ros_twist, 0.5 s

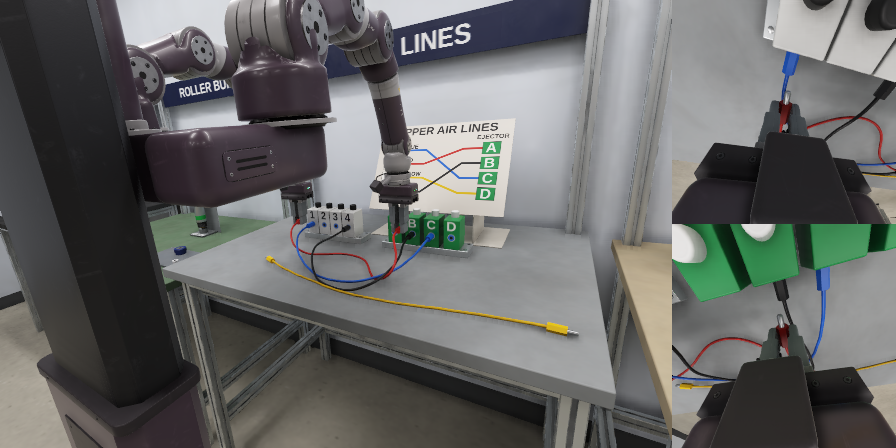R 533 -146 915, 0 0 -100, -7 -100 0, 16. L 531 203 910, 0 0 -100, 6 -100 0, 16. Base. Camera -306 -497 1200, 80 53 -28, 53 -84 -8

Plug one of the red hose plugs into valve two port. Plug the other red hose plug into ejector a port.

right_twist: {linear: {x: 0.021, y: 0.007, z: -0.003}, angular: {x: 0.01, y: -0.01, z: 0.11}}
right_gripper: {position: 0.000}
left_twist: {linear: {x: 0.019, y: -0.009, z: -0.004}, angular: {x: 0.00, y: 0.00, z: -0.11}}
left_gripper: {position: 0.000}
cmd_vel: {linear: {x: 0.000, y: 0.000}, angular: {z: 0.000}}
